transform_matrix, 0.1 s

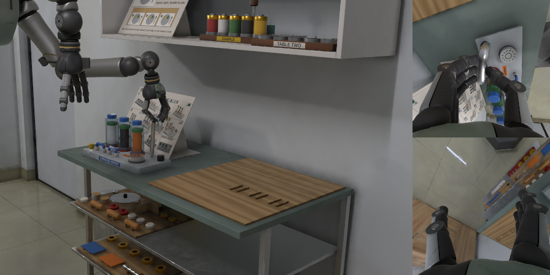R 468 -302 358, 0 0 -100, 0 100 0, 126, tips 0 -75 145, 23 74 147, 0 74 147, -23 74 147. L 646 218 211, 11 12 -99, -87 -47 -16, 13, tips 0 17 144, 23 -12 146, 0 -14 146, -23 -13 146. Base. Camera 945 -1758 614, -5 97 -23, 100 6 2
right matrix: -1.000 0.001 -0.003 0.468 0.001 1.000 -0.001 -0.302 0.003 -0.001 -1.000 0.358; gripper: 0.126; thumb: 0.000 -0.075 0.145; index: 0.023 0.074 0.147; middle: 0.000 0.074 0.147; ring: -0.023 0.074 0.147
left matrix: 0.484 -0.868 0.114 0.646 -0.874 -0.472 0.118 0.218 -0.048 -0.157 -0.986 0.211; gripper: 0.013; thumb: 0.000 0.017 0.144; index: 0.023 -0.012 0.146; middle: 0.000 -0.014 0.146; ring: -0.023 -0.013 0.146
base: 0.000 0.000 0.000

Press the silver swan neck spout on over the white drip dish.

left matrix: 0.250 -0.958 0.144 0.633 -0.967 -0.240 0.079 0.214 -0.041 -0.159 -0.986 0.213; gripper: 0.000; thumb: 0.000 -0.004 0.134; index: 0.023 -0.001 0.142; middle: 0.000 -0.004 0.142; ring: -0.023 -0.002 0.142
